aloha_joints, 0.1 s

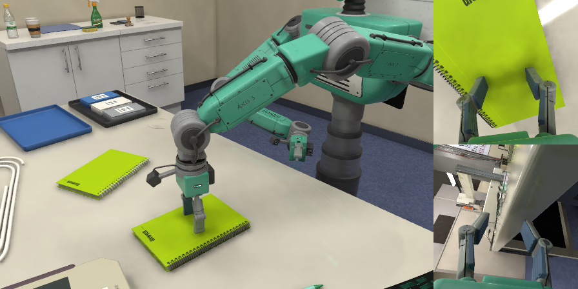R joints 56 11 61 118 -51 66 11, 294 135 -1, 58 81 -1, 0 -1 -100, 51. L joints 109 8 18 52 -23 -60 11, 679 289 24, 0 0 -100, 0 -100 0, 59. Torso joints 229. Base. Camera 895 938 546, -35 -83 -44, -92 39 -1
[1.895, 0.144, 0.321, 0.906, -0.407, -1.040, 0.186, 0.51, 0.978, 0.200, 1.063, 2.063, -0.897, 1.157, 0.194, 0.44, 0.229, 0.000, 0.000, 0.000]

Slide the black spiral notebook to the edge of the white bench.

[1.915, 0.149, 0.315, 0.959, -0.410, -1.009, 0.200, 0.51, 0.978, 0.200, 1.063, 2.063, -0.896, 1.157, 0.194, 0.44, 0.229, 0.000, 0.000, 0.000]
